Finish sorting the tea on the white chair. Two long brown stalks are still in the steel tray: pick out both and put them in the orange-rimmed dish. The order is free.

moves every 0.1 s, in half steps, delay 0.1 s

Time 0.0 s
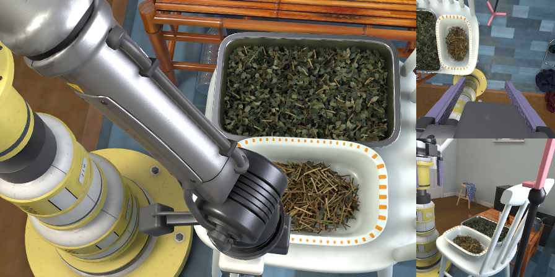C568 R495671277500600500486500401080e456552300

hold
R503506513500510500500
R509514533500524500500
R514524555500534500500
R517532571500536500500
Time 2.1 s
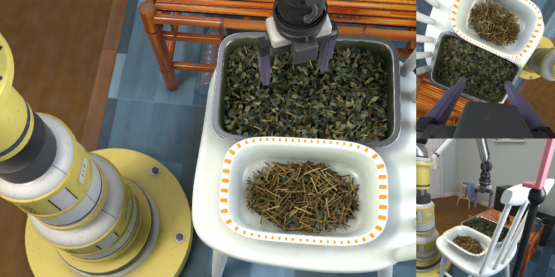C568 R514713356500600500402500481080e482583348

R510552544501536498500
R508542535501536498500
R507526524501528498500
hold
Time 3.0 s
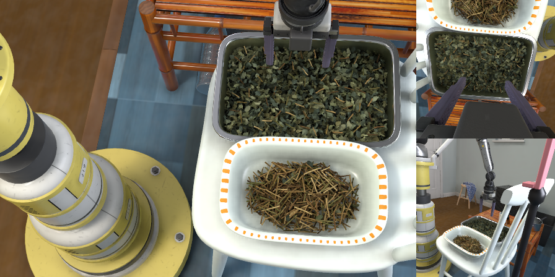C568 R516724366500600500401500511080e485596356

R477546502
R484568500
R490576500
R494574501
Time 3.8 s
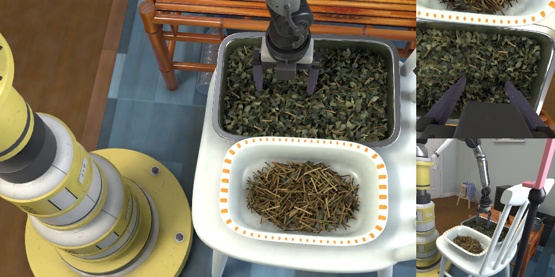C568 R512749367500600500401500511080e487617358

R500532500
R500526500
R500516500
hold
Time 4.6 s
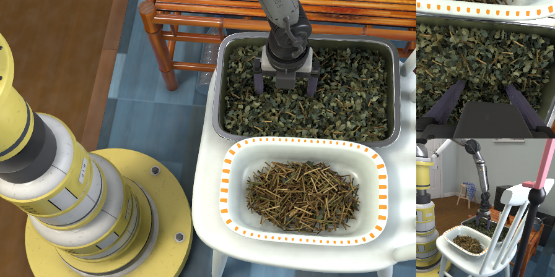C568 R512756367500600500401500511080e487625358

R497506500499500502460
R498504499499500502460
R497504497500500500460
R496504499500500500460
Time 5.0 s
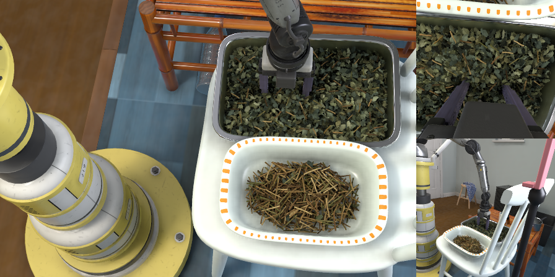C568 R512756367500600500401500511056e487625358

R497502500500500500460
R498502499500500500466
R498502499
hold
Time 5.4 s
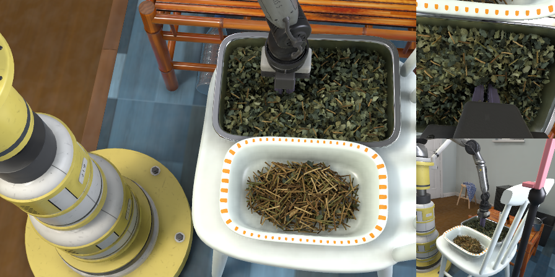C568 R512756367500600500401500511002e487626358

hold
hold
hold
R500488500
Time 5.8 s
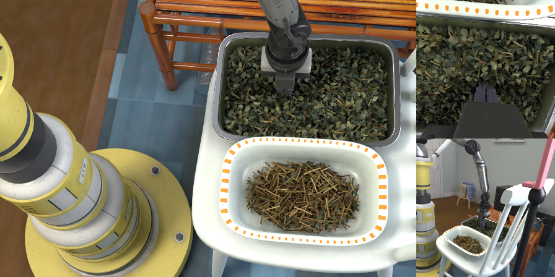C568 R512756367500600500401500511001e487626358

R500472500
R500452500
R500440500
R500460500
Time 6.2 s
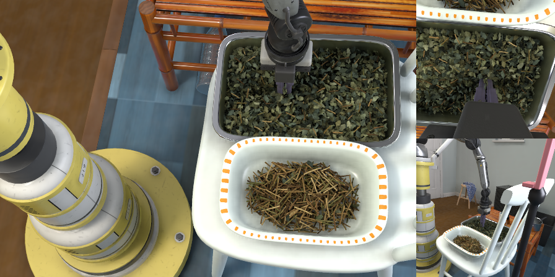C568 R512748367501600500401501511001e487619358

R500488500
hold
R502500501
hold
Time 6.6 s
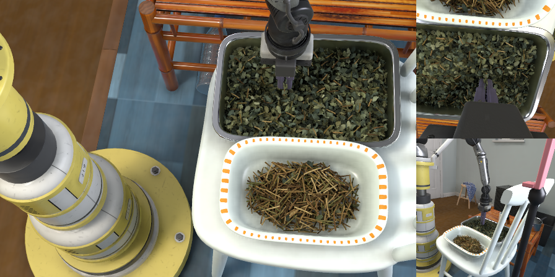C568 R512745367500600500401500511001e487614358

hold
R500500500
hold
R493496496
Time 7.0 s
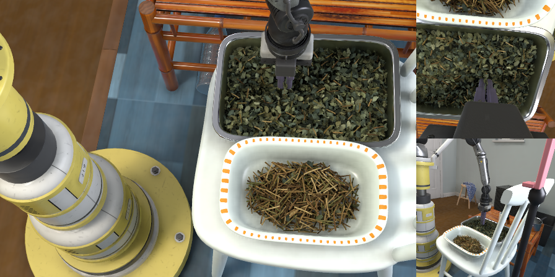C568 R512745367500600500401500511001e487614358

R473486488
R452482479
R436492471
R433506471
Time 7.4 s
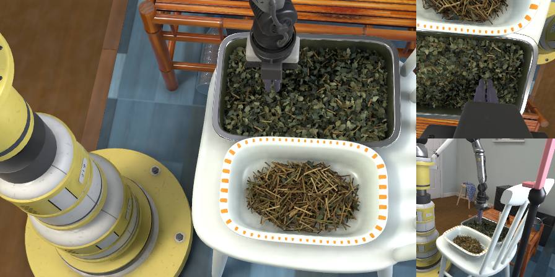C568 R504742363501600500401501511001e486610357

R445518476
R461522481
R478524489
R488520495500500500527
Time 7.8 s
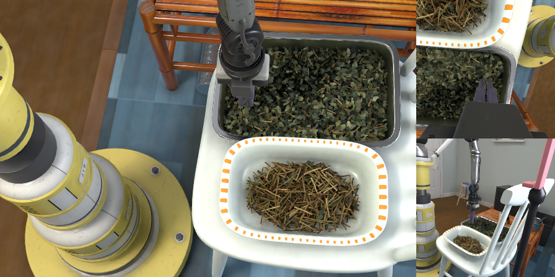C568 R494746358500600500401500511001e484610356

R496510499
hold
hold
R500496500
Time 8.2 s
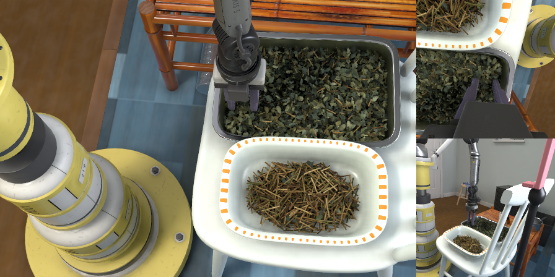C568 R493748358501600500401501511028e484613355

R500488500e491490498
R500484500e490486497
Re496490499
hold
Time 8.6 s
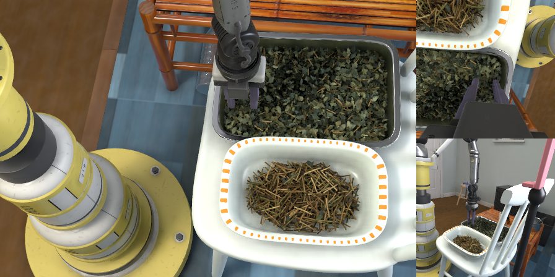C568 R493746358501600500401501511028e483611355

hold
hold
hold
hold
hold
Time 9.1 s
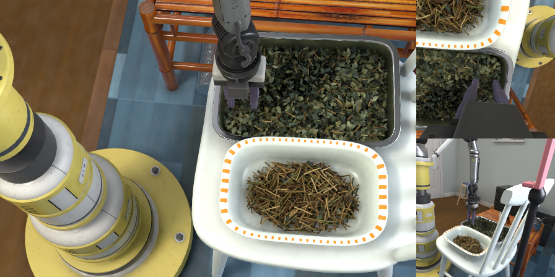C568 R493746358501600500401501511028e483611355

hold
hold
R502502510500494500483
R503506518500490500500
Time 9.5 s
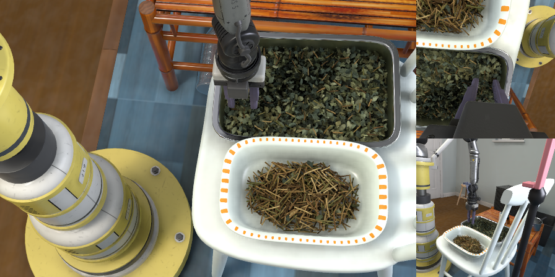C568 R493746358500600500401500510028e483611355

R502508517500490500500
R501510511500490500500
R501516506
R502520501
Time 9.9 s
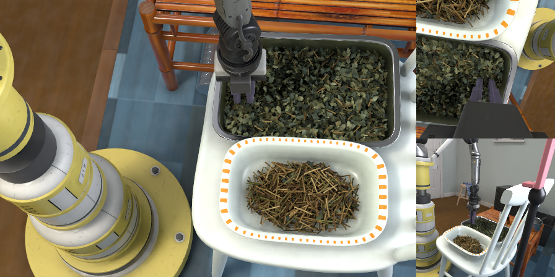C568 R493748361500600500400500502011e483612358

R500516500
R498510499
hold
hold
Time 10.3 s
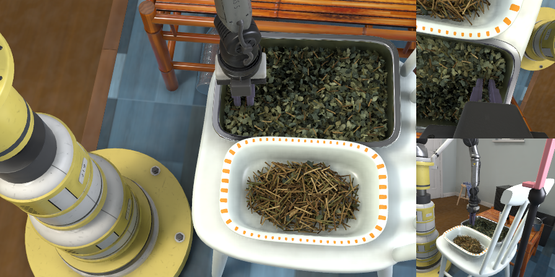C568 R493751361500600500400500502011e483616358

R500500500500500500489
hold
hold
hold
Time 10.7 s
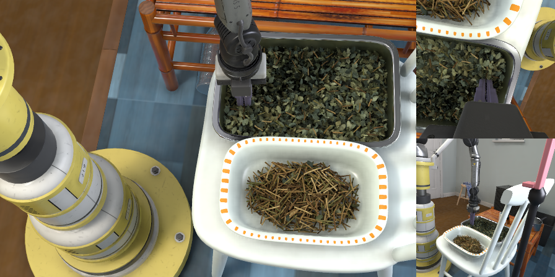C568 R493751361500600500400500502001e483616358

R500498500
R500488500
R501474498
R503458497
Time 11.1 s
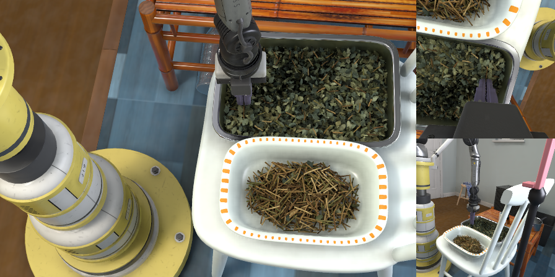C568 R493749361501600500400501502001e483615358

R502450494
R503466497
hold
R500500500
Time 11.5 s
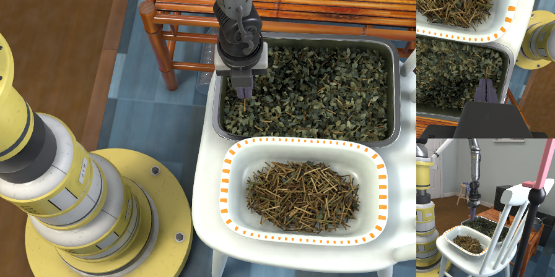C568 R494741361501600500400501502001e482606357

hold
hold
hold
hold
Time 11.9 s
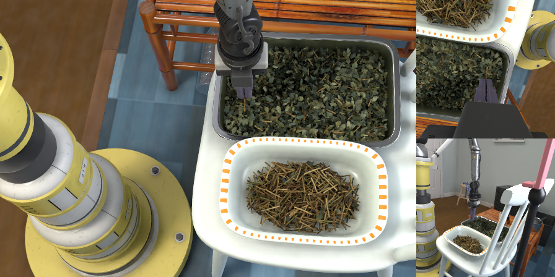C568 R494741361500600500400500502001e482606357

hold
hold
hold
R499490479500490500500
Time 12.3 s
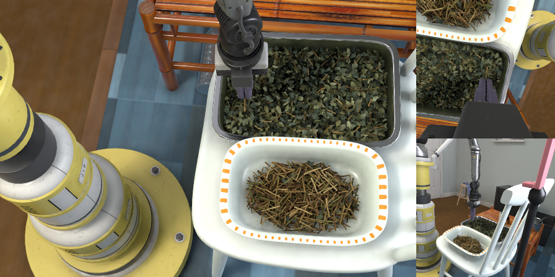C568 R494741361500600500400500502001e482606357

R500480453500480500500
R502478432500474500500
R504480420500468500500e504480429
R506484411500464500500e504486420
